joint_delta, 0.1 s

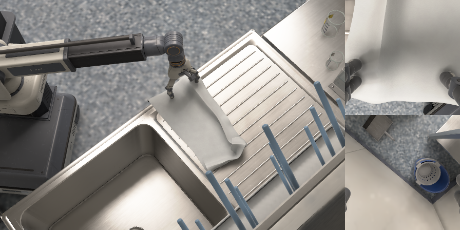R joints -18 109 225 0 -109 -72, 629 23 1023, 0 0 -100, 0 100 0, 126, tips 0 -75 146, 12 74 147, -12 74 147. L joints 97 99 235 9 -91 39, 8 852 918, 14 16 -98, 71 -71 -2, 98, tips 0 56 147, 12 -58 148, -12 -60 148. Torso joints 548. Camera 808 888 2418, -41 -4 -91, -9 100 0

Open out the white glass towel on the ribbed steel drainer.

L503498503502499498497t500500500i500502500m500502500
